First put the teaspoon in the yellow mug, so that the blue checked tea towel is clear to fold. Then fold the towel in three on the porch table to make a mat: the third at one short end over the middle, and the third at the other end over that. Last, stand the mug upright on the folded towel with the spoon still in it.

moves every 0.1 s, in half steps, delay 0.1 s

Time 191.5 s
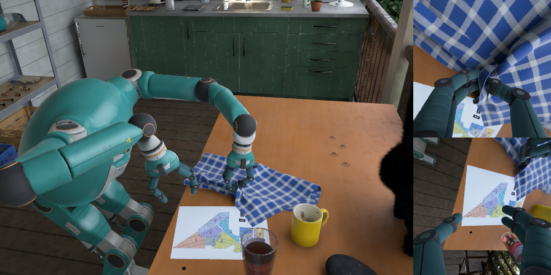C531 R471660450531595507594468516067t500458646i512542647m488542647e394610401 L516688493490599497598511514000t500507641i512490644m488493644e493629563

R535524524502506496500t500506500i500495500m500495500 L509476505489496499500
R538526526502506496500t500515498i500488499m500488499e545500506 L511474508488494500500
R540526527502506496500t500503500i500498500m500498500e546502507 L516472513487490499500e512484536
R540524527503506495500t500511498i500491499m500491499e545510506 L518470517486488501500
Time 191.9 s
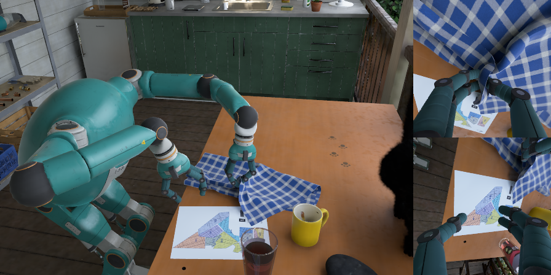C531 R480665455533594507593466511048t500468645i512533646m488533646e404611402 L519683494491599487598511518000t500507641i512490644m488493644e495627570

R537526527502506496500t500496500i500501500m500501500e546512507 L521468520486486501500
R539526528502504496500t500499500e547510510 L521472523485484503500
R539526528502504496500i500501501m500500501e546510512 L523470529482484504500
R540526527503506495500t500499501m500500501 L526472532482486504500
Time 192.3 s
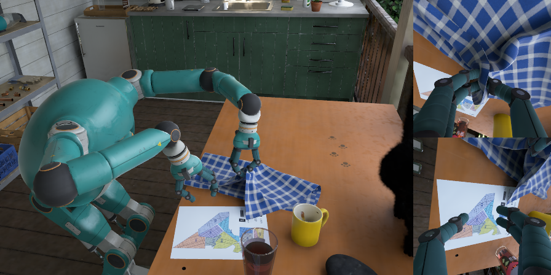C531 R488671461536593508593464507049t500467645i512534646m488533646e415614404 L523676499491596475595516527000t500507641i512490644m488493644e498625582

R540526527503506495500t500506500i500495500m500495500 L527472533484486505500
R538526526502506496500t500502501i500497500m500498500 L527478533484486507500
R537524525502504496500t500506499i500494499m500494499 L527480533486486508500
R533522523502504496500t500498500i500499500m500499500 L525484530491488509500
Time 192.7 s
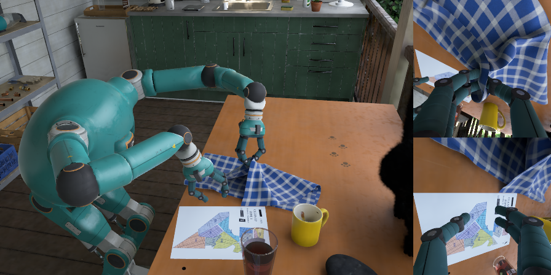C531 R497677467539592508592461503043t500470645i512530647m488530647e425617408 L529671506490592462591523535000t500507641i512490644m488493644e498625592

R524518518502504496500t500498500i500501500m500501500 L518488521494492506500
R515512510m500502500 L511494513496494503500
R506504506 L505496507
hold
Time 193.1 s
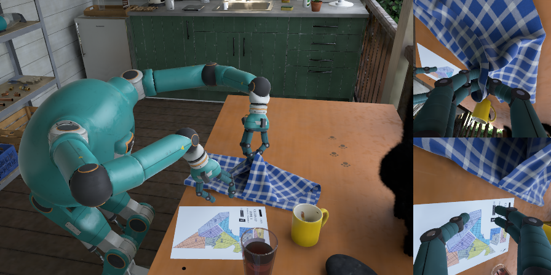C531 R501679470540591508592460501045t500469645i512530647m488530646e429619410 L532669509490591459588527538000t500507641i512490644m488493644e498626596

R500500500
hold
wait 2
R504500505504508497500 L500500500497500501500
R509498509506518494500t500501500i500499500 L500500500495500502500
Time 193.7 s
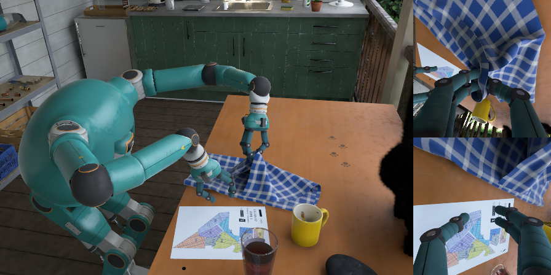C531 R501679470541591508591459498045t500468645i512531647m488531646e429619410 L532669509490590458588528538000t500507641i512490644m488493644e498626596

R513498518510530490500m500499500 L502500501495500502500
R516498525517542486500 L501500503492500502500
R520500527520548484500e525508516 L501502503489500503500
R520500529521550482500 L501502503487500502500
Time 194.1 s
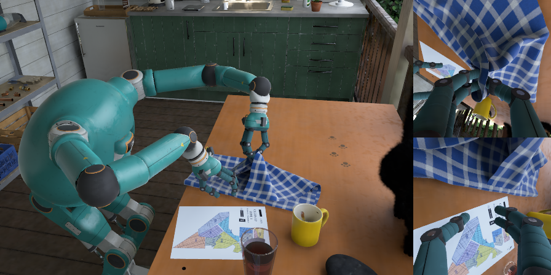C531 R505679475551586504582453468043t500469645i512530647m488530646e433621412 L532669509488587453588531536000t500507641i512490644m488493644e498628599

R522498530524548481500t500504499i500497499m500497499 L501500503487500502500
R522498530527548480500t500501500i500499500m500499500 L502500501489500503500
R523498529528548479500t500504500i500497500m500497500 L502500501489500503500
R520500529529546480500t500499501i500501501m500501501 L501500503487500502500
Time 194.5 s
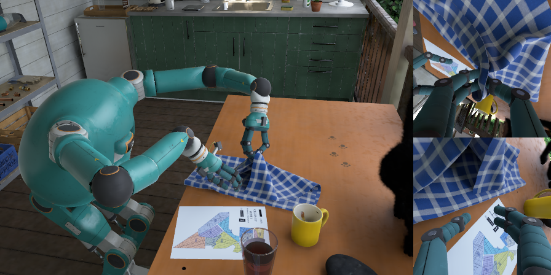C531 R510678481564577499557452433040t500471645i512528646m488528646e440626416 L532669509486583446587536533000t500507641i512490644m488493644e498631602

R522500530532544479500i500500501m500500501 L501500503487500502500
R522500530533542477500 L500502500488500505500
R521500528533538477500e527534526 L500502500489500503500
R518500526530534478500e523536524 L501502503490500501500
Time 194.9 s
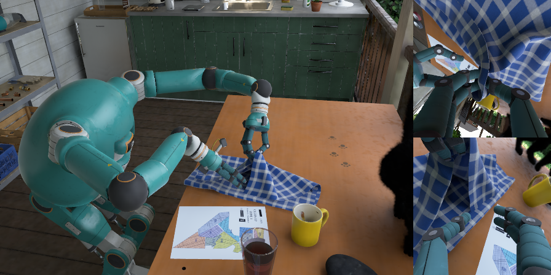C531 R515678487574568495529463412041t500471646i512528647m488529647e444632420 L532669509485578439586541530000t500507641i512490644m488493644e498633605

R514498519523526483500e518542521 L499500502492500502500
R509500512516518491500i500500499e510548515 L500500500495500502500
R506500506509510496500e506530510 L500500500497500501500
Re503508504 L500500500
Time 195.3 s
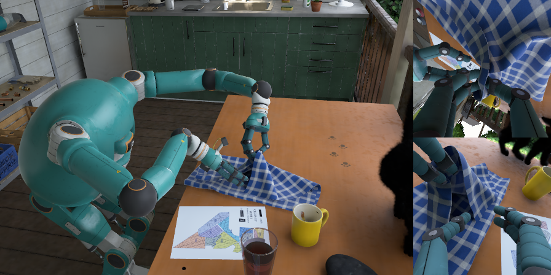C531 R517678490579561492509476403040t500471646i512528647m488528647e448641424 L532669509484574435586543528000t500507641i512490644m488493644e497635607

hold
hold
R500502500t500501499m500499499
R504504505501498498500i500499500
R510506508502496496500t500503500i500497501m500497500e497520501
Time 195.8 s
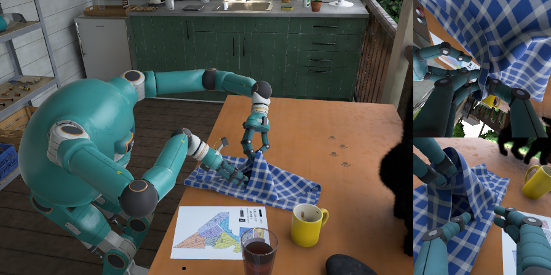C531 R518678491579560492509476403040t500471645i512528646m488528647e449643425 L532669510484574435586543528000t500507641i512490644m488493644e497635607

R518508510504494497500t500506499i500496499m500495499
R523512513505492498500t500502500i500498500m500497500
R525514509505494498500t500505499i500496499m500496499
R525516505504496497500t500511497i500491498m500492498
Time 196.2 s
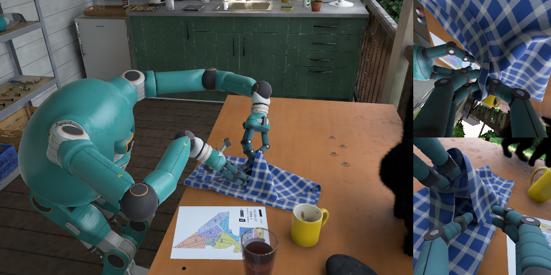C531 R521679493581559497512478403032t500475645i512525646m488524646e448646425 L532669509484574435586543528000t500507641i512490644m488493644e497635607

R524516502503498499500t500501500i500499500m500499500
R522516501t500507498i500494499m500494499
R518512501503498499500t500495502i500502501m500502501
R512510500i500501501m500502501
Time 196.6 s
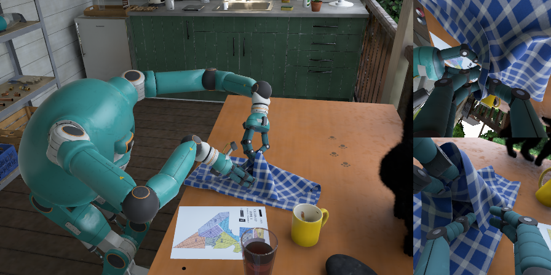C531 R527683493581559500514480403021t500481644i512520645m488519645e449649426 L532669510484574435586543528000t500507641i512490644m488493644e497635607

R505504498500500500500
Rt500498501
hold
hold
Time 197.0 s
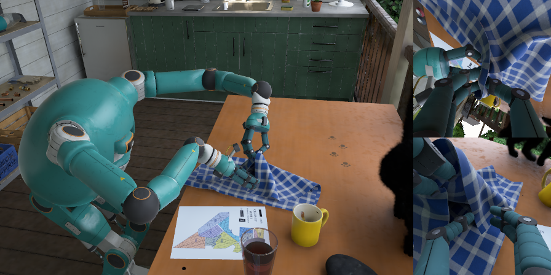C531 R528684493581559500514481403028t500477646i512521646m488522646e449649426 L532669509484574435586543528000t500507641i512490644m488493644e497635607

hold
R507502499
R513502501503498499500
R517502498
R516502491504498497500e497496496
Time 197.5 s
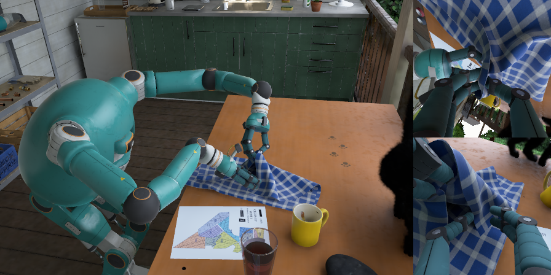C531 R530684493581558502515482403028t500477646i512521646m488522646e449650426 L532669510484574435586543528000t500507641i512490644m488493644e497635607

R516502493
R513500493
R508500498501500498500
R503500499
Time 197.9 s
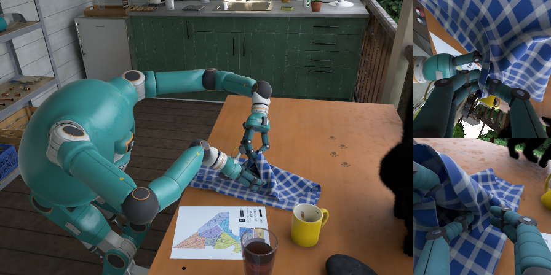C531 R533685492582557503515483403028t500477646i512521646m488522646e448649426 L532669510484574435586543528000t500507641i512490644m488493644e497635607

hold
hold
R495500502t500498500i500502500m500502500
R487500502499500502500t500496500i500505500m500504500
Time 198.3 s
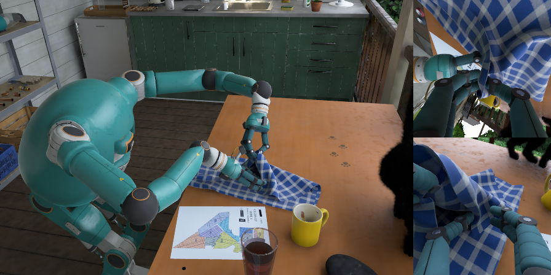C531 R533685492582557503515483403028t500476646i512522646m488522646e448649426 L532669510484574435586543528000t500507641i512490644m488493644e497635607

R482500504m500504500
R481500506t500497500i500504500m500504500
R481500506497502501500t500496500i500504500m500504500
R481500506t500496500i500504500m500504500
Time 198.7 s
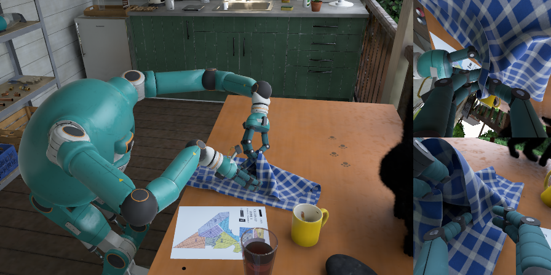C531 R529685493582558502515482403037t500472646i512527646m488527646e448650425 L532669509484574435586543528000t500507641i512490644m488493644e497635607

R480500507t500496500i500504500m500504500
R481500506499500502500t500496500i500504500m500504500
R484500505t500496500i500504500m500504500
R486500504497502501500
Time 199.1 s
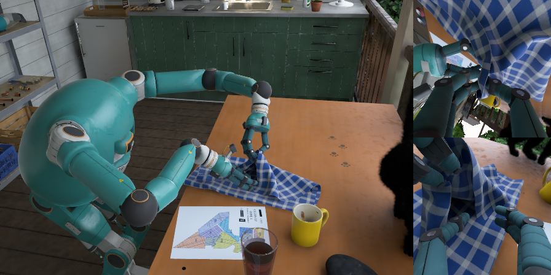C531 R525685494581558501515482403046t500468646i512531646m488531646e448650425 L532669509484574435586543528000t500507641i512490644m488493644e497635607

R492500502
hold
hold
R506506501503500495500e495522502
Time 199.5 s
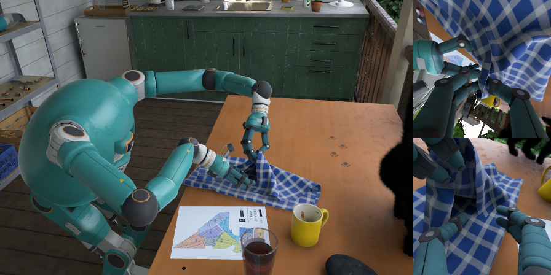C531 R524685494581558500514481403050t500466646i512533646m488533646e448650426 L532669509484574435586543528000t500507641i512490644m488493644e497635607

R511510504506500489500e490538501
R516514504509500487500e487542502
R521512503508500486500e486542504
R523510499504500489500e486540504
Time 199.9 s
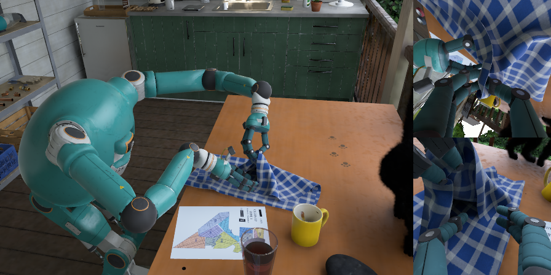C531 R527687495586551503513484402050t500466646i512533646m488533646e446659426 L532669509484574435586543528000t500507641i512490644m488493644e497635607

R528506495503498490500e486538504
R529504493502498492500e488536505
R528502490501498494500t500501500e489532508
R525500488500498496500t500505499i500497500m500497500e492518502 Lm500516492
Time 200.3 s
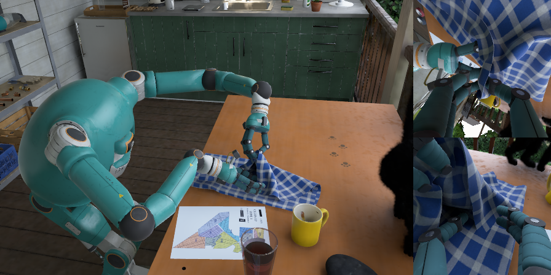C531 R533688494589546505513485402050t500466646i512533646m488533646e443666428 L532669509484574435586543528000t500507641i512490644m488493644e497635607

R520500488500498496500t500503500
R516500488499498497500t500509498i500493499m500493499
R512500491499498497500t500500501i500499500m500499500
R507500495501498498500t500499500
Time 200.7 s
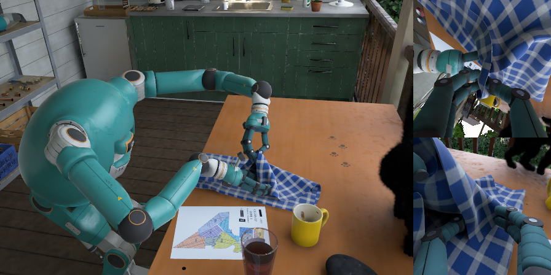C531 R537687491590544506514484402039t500472645i512528646m488528646e443667427 L532669509484574435586543528000t500507641i512490644m488493644e497635607

hold
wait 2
Rt500502500i500498500m500498500
Rt500509498i500493499m500493499
Rt500519494i500485496m500485496
